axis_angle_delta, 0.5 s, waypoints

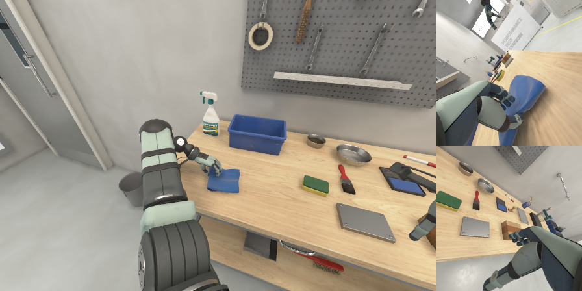R 530 56 266, 0 0 -100, 100 0 0, 81, tips 13 -10 103, 18 89 104, 3 90 105, -11 90 102. L 296 558 29, 26 -22 -94, -71 61 -34, 27, tips 13 -19 105, 18 -59 106, 4 -59 105, -11 -60 102. Camera 91 82 583, 35 72 -60, 90 -43 0

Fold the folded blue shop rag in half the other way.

right position: 0.0 0.0 0.0
left position: -1.0 0.6 2.0; gripper: 3.9; thumb: 0.0 0.8 0.0; index: 0.0 -0.7 0.0; middle: 0.0 -0.8 0.0; ring: 0.0 -0.7 0.0
